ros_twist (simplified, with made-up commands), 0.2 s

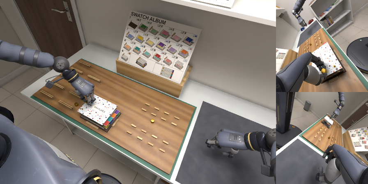R 464 -433 114, 0 0 -100, 0 100 0, 17, tips 17 24 107, 17 69 107, 6 43 74, -10 40 66, -21 39 60. L 406 211 92, 1 1 -100, -7 100 1, 12, tips 16 -32 124, 23 -59 125, 7 -59 124, -10 -42 56, -22 -42 51. Base. Camera 92 -241 748, 58 29 -76, 48 -87 3

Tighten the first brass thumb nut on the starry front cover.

right_twist: {linear: {x: 0.000, y: 0.000, z: 0.000}, angular: {x: 0.00, y: 0.00, z: 0.00}}
right_gripper: {position: 0.017}
right_thumb: {thumb_x: 0.000, thumb_y: 0.000, thumb_z: 0.000}
right_index: {index_x: 0.000, index_y: 0.000, index_z: 0.000}
right_middle: {middle_x: 0.000, middle_y: 0.000, middle_z: 0.000}
right_ring: {ring_x: 0.000, ring_y: 0.000, ring_z: 0.000}
right_little: {little_x: 0.000, little_y: 0.000, little_z: 0.000}
left_twist: {linear: {x: -0.006, y: -0.001, z: 0.000}, angular: {x: -0.03, y: 0.02, z: -1.85}}
left_gripper: {position: 0.000}
left_thumb: {thumb_x: 0.000, thumb_y: 0.000, thumb_z: 0.000}
left_index: {index_x: 0.000, index_y: 0.000, index_z: 0.000}
left_middle: {middle_x: 0.000, middle_y: 0.000, middle_z: 0.000}
left_ring: {ring_x: 0.000, ring_y: 0.000, ring_z: 0.000}
left_little: {little_x: 0.000, little_y: 0.000, little_z: 0.000}
cmd_vel: {linear: {x: 0.000, y: 0.000}, angular: {z: 0.00}}
